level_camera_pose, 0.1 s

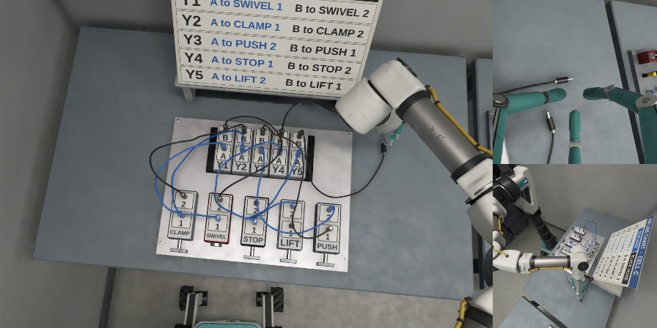R 361 969 357, 53 81 23, 66 -23 -71, 26, tips 0 -20 199, 17 9 200, -17 10 200. Base. Camera 1083, -1 97 24, 100 1 0
R590742339553581523566477429026t500500500i500500500m500500500 B500500500

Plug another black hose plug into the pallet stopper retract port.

R597752343556577530568477430026m499500500
